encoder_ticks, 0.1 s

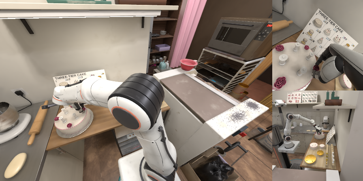R joints -42 12 105 -51 46 55, 561 360 1037, 0 0 -100, 100 2 0, 11, tips 22 44 177, 22 88 178, 9 64 88, -15 60 79, -31 59 72. Torso joints 525. Base. Camera 20 129 1599, 70 -26 -66, -35 -94 0
1566,2189,3243,1473,2572,2670,11,22,44,177,22,88,178,9,64,88,-15,60,79,-31,59,72,525,0,0,2048

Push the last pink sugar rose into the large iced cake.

1566,2192,3247,1468,2564,2680,0,23,51,175,23,81,176,9,64,88,-14,60,79,-30,59,73,525,0,0,2048
